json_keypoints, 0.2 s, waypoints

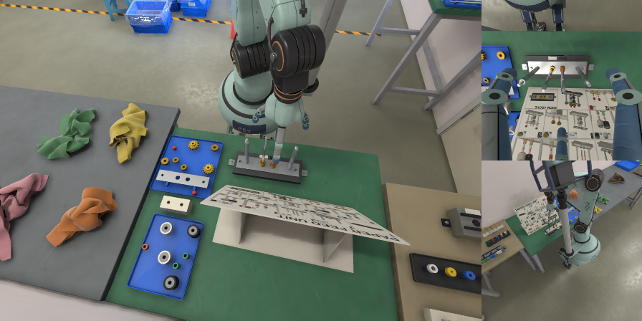R 244 119 978, 0 0 -100, 49 87 0, 142, tips 0 -83 146, 71 41 147, -70 40 147. Base. Camera 611 95 1484, -47 -11 -88, -19 98 -3
{"arm": {"points": [244.1, 119.4, 1097.7, 204.2, 48.8, 977.8, 284.0, 189.8, 977.6], "thumb": [0.0, -82.5, 146.3], "index": [70.8, 40.9, 146.7], "middle": [-70.1, 40.5, 147.2]}, "base": [0.0, 0.0, 0.000]}

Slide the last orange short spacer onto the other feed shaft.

{"arm": {"points": [286.6, 56.7, 1097.7, 254.6, -1.6, 978.0, 318.6, 113.8, 977.4], "thumb": [0.0, -65.4, 146.3], "index": [53.0, 30.7, 146.2], "middle": [-53.5, 31.0, 146.5]}, "base": [0.0, -0.2, 0.001]}
